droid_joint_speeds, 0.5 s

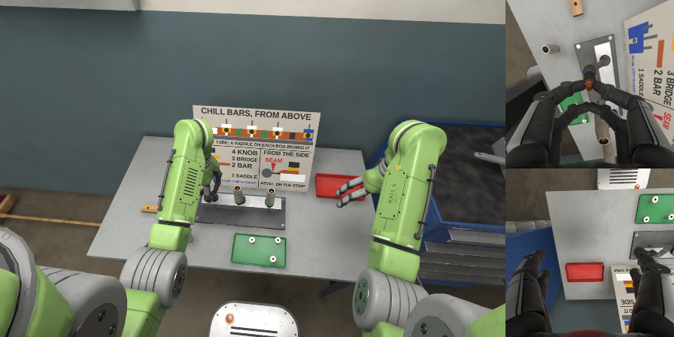R joints 15 -31 90 56 114 155 9, 438 -291 1043, 0 0 -100, 0 100 0, 126, tips 18 -74 147, 18 74 147, -18 74 147, -18 -74 147. L joints -3 -24 79 53 128 138 -65, 472 179 982, 0 -1 -100, 96 -26 0, 7, tips 18 10 144, 18 -12 145, -18 -5 142, -18 4 142. Torso joints 809. Base. Head 5 55. Camera 104 6 1645, 57 5 -82, 9 -100 0

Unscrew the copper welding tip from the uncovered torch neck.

[0.00, 0.00, 0.00, 0.00, 0.00, 0.00, 0.00, 0.00, 0.000, 0.000, 0.000, 0.000, 0.000, 0.000, 0.000, 0.000, 0.000, 0.000, 0.000, 0.000, 0.00, 0.13, -0.16, 0.06, -0.07, 0.10, 0.65, 1.00, 0.000, 0.000, 0.000, 0.000, 0.000, 0.000, 0.000, 0.000, 0.000, 0.000, 0.000, 0.000, 0.000, 0.000, 0.000, 0.000, 0.00, 0.00]
